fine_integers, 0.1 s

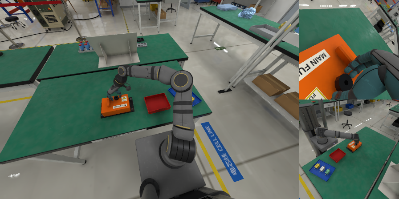R 459 264 78, 1 -1 -100, -10 99 -1, 39, tips 14 13 105, 18 65 105, 3 65 105. Base. Head -14 54. Camera 11 141 623, 57 -14 -81, -24 -97 0
45854,26411,7832,-1582,31325,-211,3941,1379,1266,10455,1795,6474,10549,343,6459,10487,0,0,0,-2453,9487

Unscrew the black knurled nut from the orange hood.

45815,26504,7741,7786,30400,-90,4053,1248,1251,10488,1788,6588,10544,338,6588,10491,2,16,1,-2438,9483
